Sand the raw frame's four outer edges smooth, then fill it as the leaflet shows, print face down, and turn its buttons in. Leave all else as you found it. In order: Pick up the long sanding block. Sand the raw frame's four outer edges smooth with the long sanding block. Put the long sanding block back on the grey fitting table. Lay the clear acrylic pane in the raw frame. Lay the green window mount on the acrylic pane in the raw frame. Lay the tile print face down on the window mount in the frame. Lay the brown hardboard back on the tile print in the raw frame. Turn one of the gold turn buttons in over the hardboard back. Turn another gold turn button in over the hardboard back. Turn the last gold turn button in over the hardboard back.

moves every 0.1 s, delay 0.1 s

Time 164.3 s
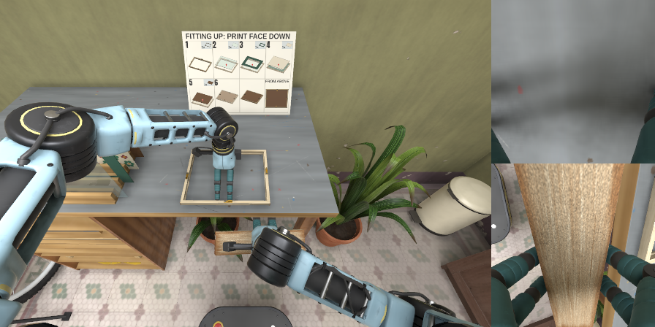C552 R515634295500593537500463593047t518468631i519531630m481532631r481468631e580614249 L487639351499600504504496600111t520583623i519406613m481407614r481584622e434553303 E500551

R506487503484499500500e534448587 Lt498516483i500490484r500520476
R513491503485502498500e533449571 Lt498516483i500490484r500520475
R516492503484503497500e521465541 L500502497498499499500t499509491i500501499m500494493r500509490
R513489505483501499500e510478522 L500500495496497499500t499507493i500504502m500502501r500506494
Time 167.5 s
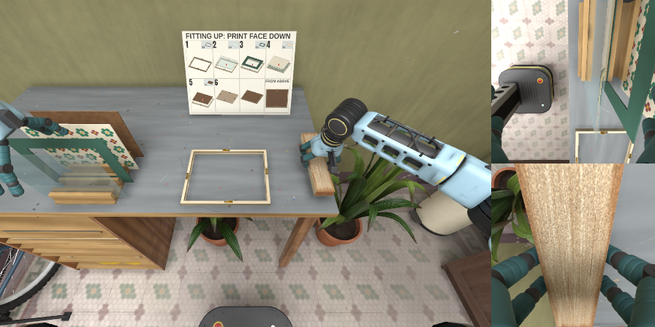C552 R559627357499597525400499500047t518468631i519532630m481532631r481468631e607570283 L391582319501600501500499600111t519579623i519420623m481421623r481579623e377544246 E500551

L463495487
R501499499 L479497492
hold
hold
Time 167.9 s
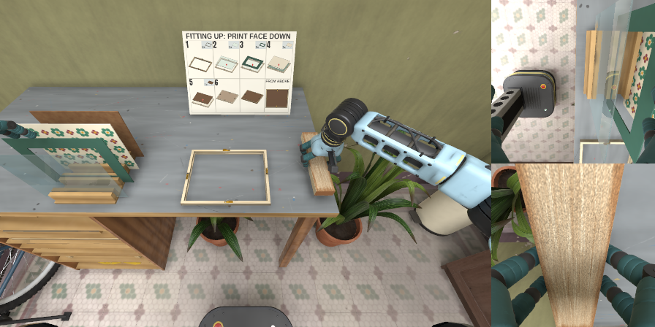C552 R559627358499597526400499500047t518468631i519532631m481532631r481468631e607570283 L379581315501600500500500600111t519579623i519420623m481421623r481579623e376547241 E500551

L501499499
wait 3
R501499498
L502498499
hold
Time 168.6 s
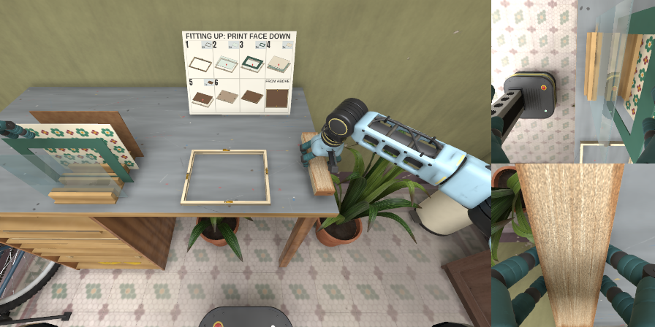C552 R559627358499597526400499500047t518468631i519532631m481532631r481468631e607570283 L379580315500600500500500600111t519579623i519420623m481421623r481579623e376547241 E500551

hold
hold
R501499499
B506500500
B518501499
